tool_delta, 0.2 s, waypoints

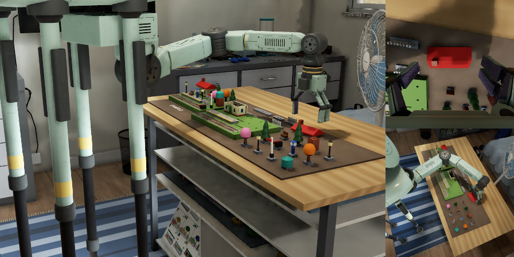R 392 412 1503, 0 100 0, 57 0 -82, 112. Base. Camera 478, 0 29 96, 100 0 0

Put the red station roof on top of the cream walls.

R499500518500500500500 B500499500
